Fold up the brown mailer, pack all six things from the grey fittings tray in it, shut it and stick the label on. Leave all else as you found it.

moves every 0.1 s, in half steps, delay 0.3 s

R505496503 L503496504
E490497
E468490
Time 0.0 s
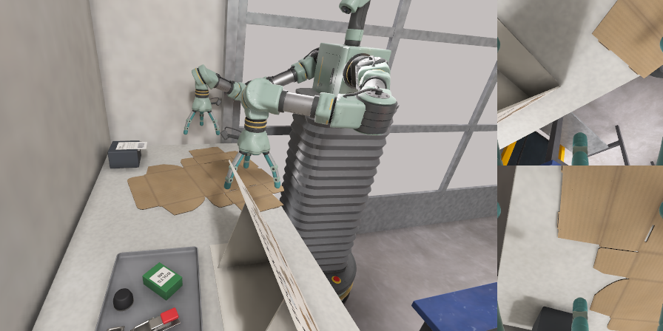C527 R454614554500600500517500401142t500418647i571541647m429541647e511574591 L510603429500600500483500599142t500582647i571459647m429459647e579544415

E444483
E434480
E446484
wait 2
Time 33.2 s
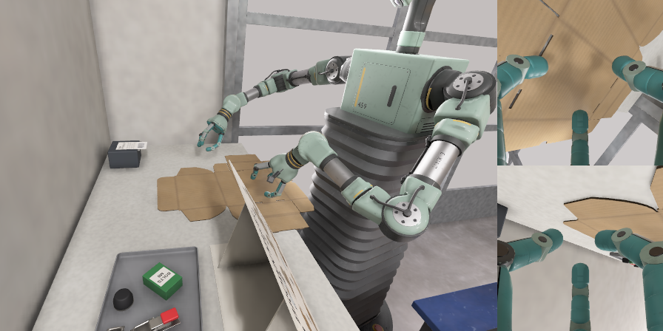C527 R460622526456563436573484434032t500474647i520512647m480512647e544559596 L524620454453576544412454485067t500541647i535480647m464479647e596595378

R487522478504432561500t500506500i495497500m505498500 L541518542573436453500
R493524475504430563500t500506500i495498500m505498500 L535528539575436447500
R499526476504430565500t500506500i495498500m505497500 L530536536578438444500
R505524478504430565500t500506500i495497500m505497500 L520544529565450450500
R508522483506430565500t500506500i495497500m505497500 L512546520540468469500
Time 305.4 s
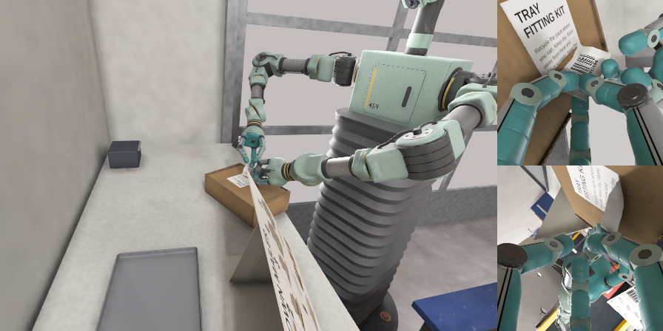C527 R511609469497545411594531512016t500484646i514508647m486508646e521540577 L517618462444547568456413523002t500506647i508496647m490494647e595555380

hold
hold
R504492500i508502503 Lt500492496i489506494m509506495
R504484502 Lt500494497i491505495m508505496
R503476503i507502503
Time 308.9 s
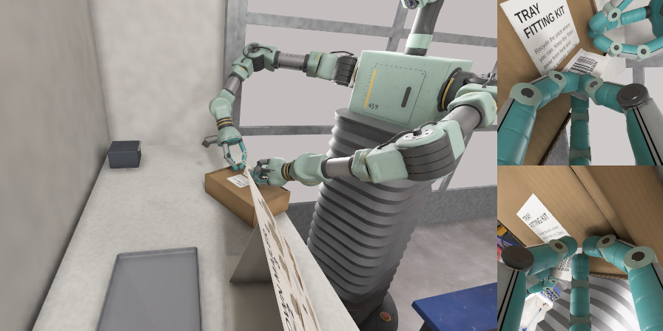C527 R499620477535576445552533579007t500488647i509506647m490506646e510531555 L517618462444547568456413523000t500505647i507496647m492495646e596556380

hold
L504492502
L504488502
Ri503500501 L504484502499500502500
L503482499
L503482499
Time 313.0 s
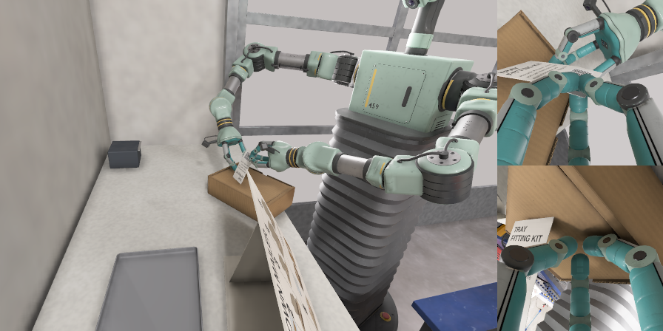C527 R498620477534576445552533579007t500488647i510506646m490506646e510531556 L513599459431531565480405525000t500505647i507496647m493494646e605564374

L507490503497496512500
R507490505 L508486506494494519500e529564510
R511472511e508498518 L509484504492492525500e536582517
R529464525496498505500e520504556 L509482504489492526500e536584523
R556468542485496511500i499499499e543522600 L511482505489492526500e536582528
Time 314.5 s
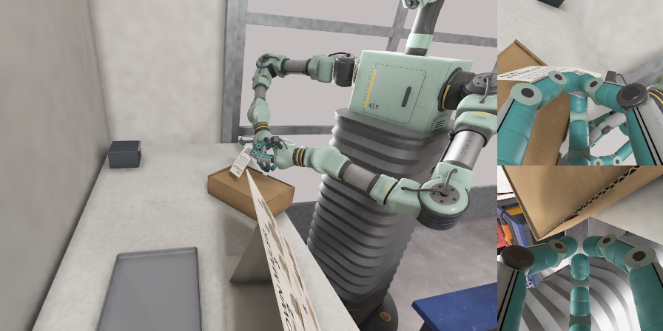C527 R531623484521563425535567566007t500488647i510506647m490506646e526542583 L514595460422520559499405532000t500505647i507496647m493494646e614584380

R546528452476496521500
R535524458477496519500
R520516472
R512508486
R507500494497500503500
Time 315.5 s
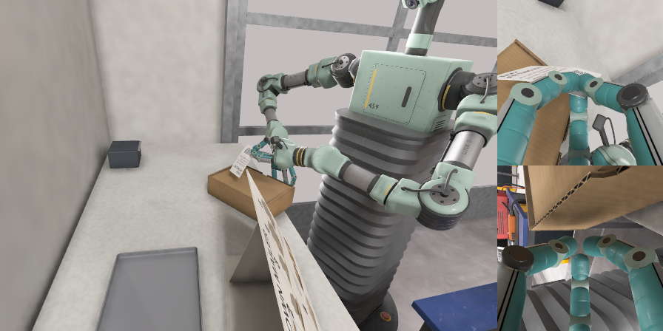C527 R545632471514547413518585549007t500488647i510506647m490506646e529564579 L514595460422520559499405532000t500505647i507496647m493494646e614584380

hold
R502496501
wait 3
R497498486
R493498469
R490498457
R492498451
R490498451
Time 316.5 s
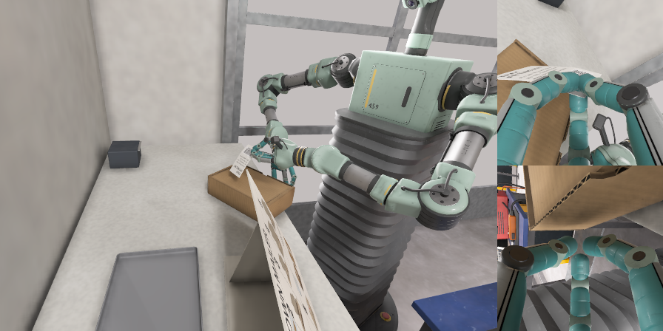C527 R545632471514548413518585549007t500488647i510506647m490506646e529564579 L514595460422520559499405532000t500505647i507496647m493494646e614584380

R490496446
R485496446
R483496446t500498501
R483498452
R483498458t500497501
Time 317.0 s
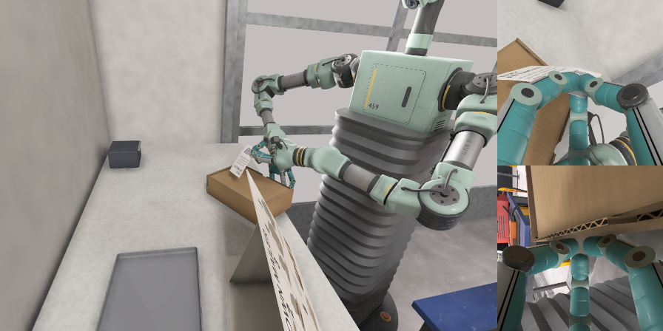C527 R542632461514547413518585549006t500490646i510506647m490506646e522565569 L514595460422520559499405532000t500505647i507496647m493494646e614584380

R488496467
R492496477t500499500i502499501
R495496485t500501500
Ri503499501
hold
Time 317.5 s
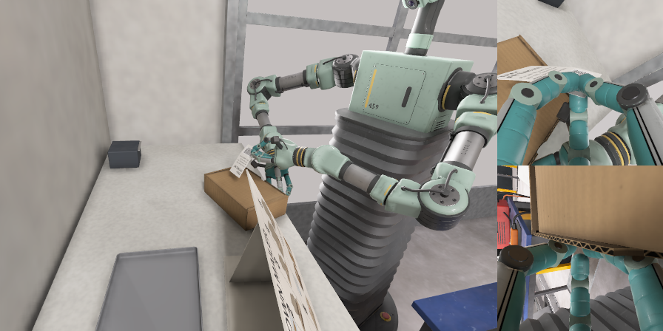C527 R538632452514547413518585549007t500487647i509506646m490506646e517565560 L514595460422520559499405532000t500505647i507496647m493494646e614584380

hold
R502510520
R501516544500500500500i504498500
R494494573503502497500
R486456587507502494500i501500500
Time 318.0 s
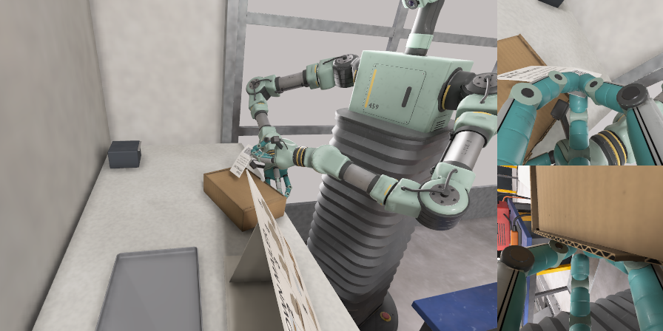C527 R538632451514548413518585549007t500488647i509506647m490506646e516565558 L514595460422520559499405532000t500505647i507496647m493494646e614584380

R473428586511504489500i499501500
R466420579517506485500i498501500
R451420571521508480500 L500500494
R431418569524510478500e514402549 L492508482498502499500
R408420562528512475500 L484512470e488472487
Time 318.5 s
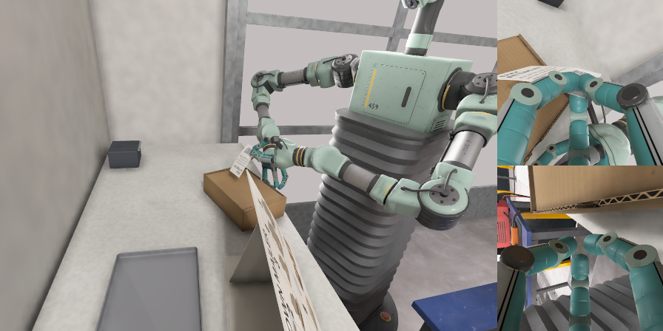C527 R534627465514550415522582552008t500488647i512505647m490506646e521560572 L514595460422520559499405532000t500505647i507496647m493494646e614584380

R386428551530512475500 L480516464497504497500e485464485
R372438528530512474500 L478516463497504497500e481456483
R366452501530512474500 L477516460497506497500e475442481
R369468472530512474500 L483518467496504498500e476448484
R380484451530512474500 L496522479e486472492
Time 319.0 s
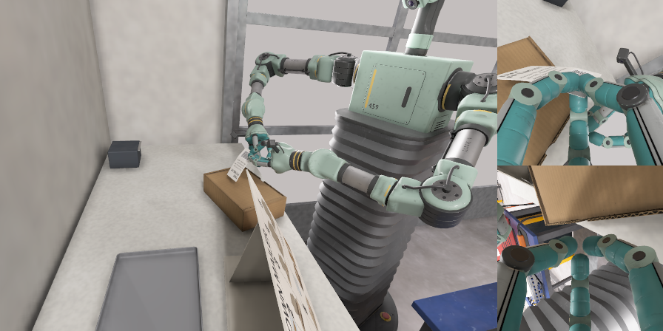C527 R517613479517562424539567563007t500488647i510506647m490506646e524540582 L511597455423522560499406533000t500505647i507496647m493494646e613581378

R398496439530514475500 L508524497e499502502
R416502435530514475500 L520526508e510524508
R442504446525512480500 L524528516e514534512
R469502466518508488500 L527528518
R489500485509504495500 L524524516
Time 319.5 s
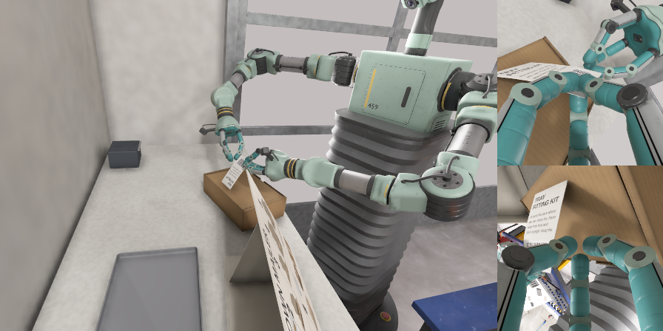C527 R492609473525573436555544571007t500488647i510506647m490506646e514536567 L509602451424524561499406535000t500505647i507496647m493494646e610574375

L517514511
hold
R503498499 L506500502
hold
hold
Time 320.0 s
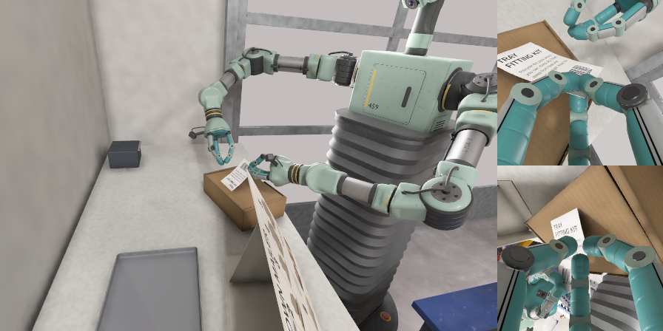C527 R486610467528576442561532572007t500488647i510506647m490506646e509535553 L513607454424524561499406535000t500505647i507496647m493494646e614582378

R512496481 L507508505
R523498464 L510520508500498500500
R533502446 L513528512
R534508443 L515530511
R534516443 L513528510
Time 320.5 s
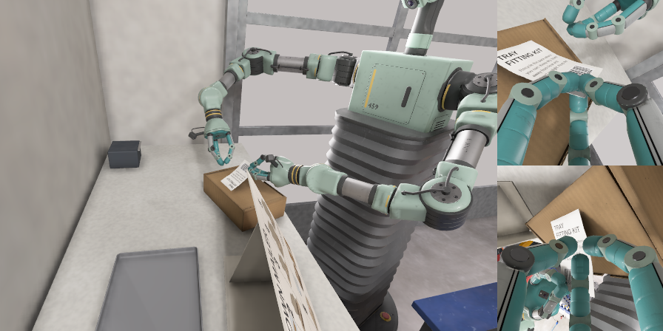C527 R486610466528576442561533572007t500488647i510506647m490506646e509535553 L513608454424524561498406535000t500505647i507496647m493494646e615582378

R533522446 L512526507
R531526456 L508518506
R525526465500500500500 L506512502
R520526478
R513524488
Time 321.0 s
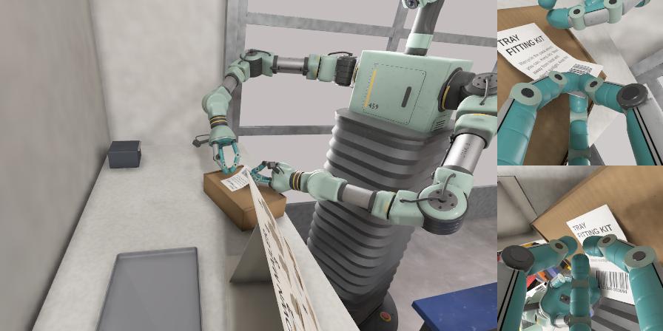C527 R492613455528577442561532572007t500488647i510506647m490506646e507536545 L515615456424524560498406535000t500505647i507496647m493494646e617588381

R509520495 L504496502
R505516498
R504516500
R504514500
R504510500
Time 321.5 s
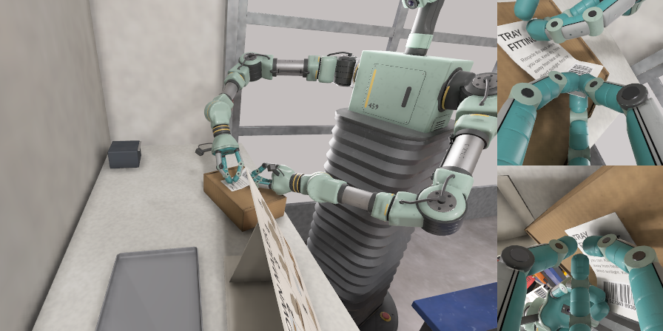C527 R495619451528576442561532572007t500488647i510506647m490506646e506539541 L515616456424524560498406535000t500505647i507496647m493494646e617589381

hold
Ri505503502
R506502500
R508492506i507504503
R511480515i508504504
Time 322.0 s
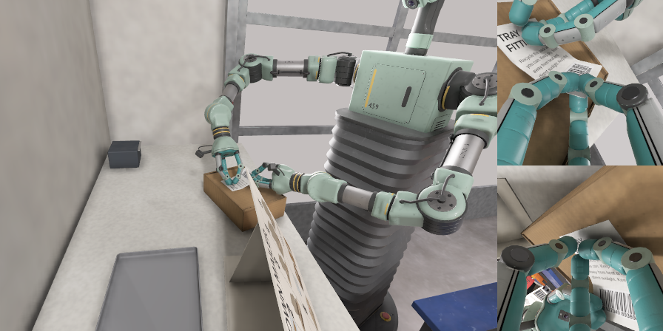C527 R495620451527577442561533572004t500488647i506503645m490506646e506540541 L515616456424524560498406535000t500505647i507496647m493494646e617589381

R521476532i508505504
R530476547i506504503
R530488543i499500500 Lm507506496
R523500529i497499499
R514510512i496498498
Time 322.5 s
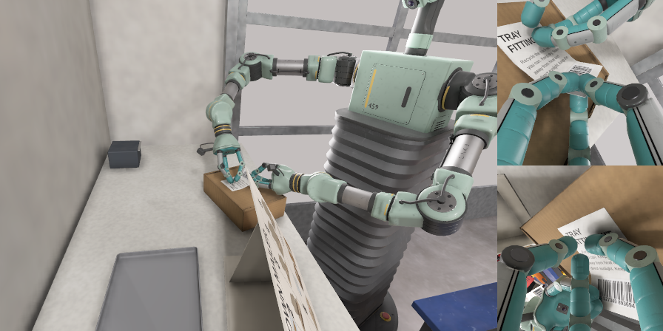C527 R496618454528577442561532572009t500488647i513507648m490506646e506539543 L515616456424524560498406535000t500505647i507496647m493494646e617589381

R507516505
R504516500
R504514500 Lm507507495
R504510500
Ri503501502
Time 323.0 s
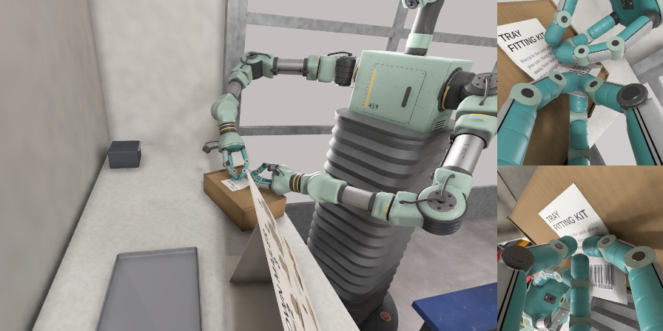C527 R500619459528577442561532572007t500488647i509505646m490506646e508538549 L515616456424524560498406535000t500505647i507496647m493494647e617589381

Ri505502502
Ri507503503
Ri508504504
Ri509504504
Ri510505504
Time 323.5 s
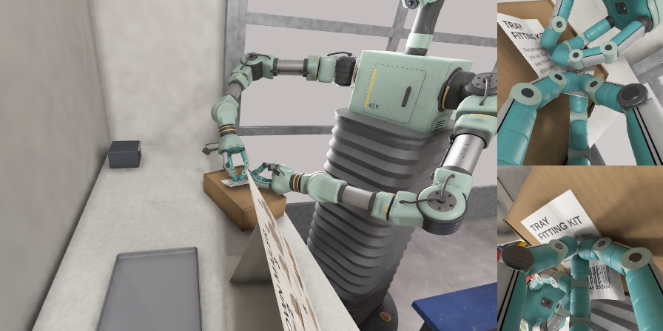C527 R500621459528577442561533572004t500488647i505503644m490506646e508539549 L515616456424524560498406535000t500505647i507496647m493494646e617589381

Ri510505504
Ri511505505 Lt500497499i495503498m503503498
R504506500i511506505 L501494498t500499500i499500500m501500500
R504508500i512506505 L499492497t500501500i501499500m499499500
Ri512506505 L497492497t500503500i502499500m498499500
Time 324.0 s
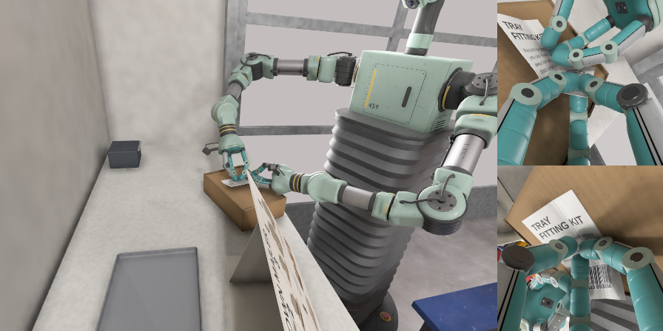C527 R500621459528577442561532572005t500488647i506504645m490506646e508539549 L515616456424524560498406535000t500505647i507496647m493494646e617589381

Ri513506505 L497492497t500500499i500500499m500500499
L498492495t500501499i501500499m499500499
Ri514507505 L502492496t500508499i506497499m492497499
Ri515507505 L507494499t500509500m491497500
L512496498i504497500m491498500
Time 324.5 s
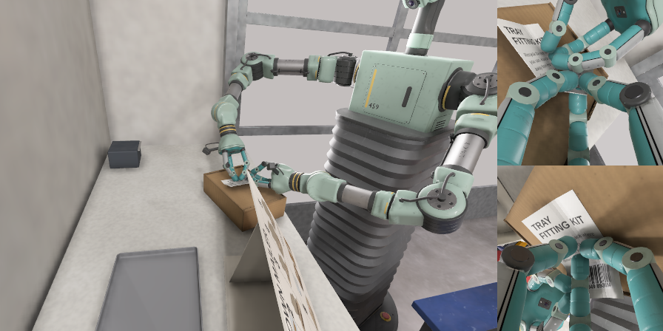C527 R500621458527577442561533572005t500488647i507504645m490506646e508539549 L514615456424524560498406535004t500507647i509495647m491492647e616588381

Ri516507506 L515498500i502499500m494500499
Ri517508506 L517498501m496502499
Ri518508506 L520498499m498502500
L517496501m500503500
Ri519508506 L513496499m501504500
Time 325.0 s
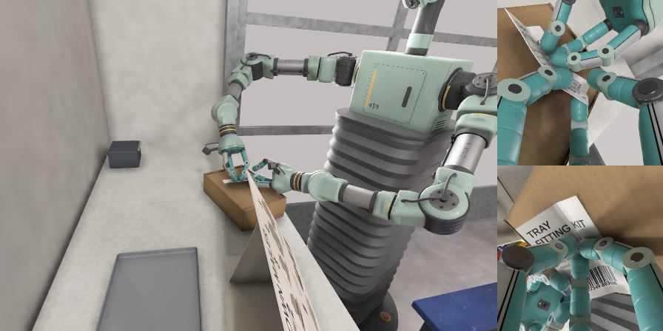C527 R500621458527577442561532572005t500488647i507505645m490506646e508539549 L515615455424524560498406535020t500516647i514492646m481488646e617588380

Lm502504499
Ri520508507 Lm502505499
Ri520508507 Lm502505499
Ri521509507 Lm502505499
R503506503i521509507 Lt500496500i497502500m504504499
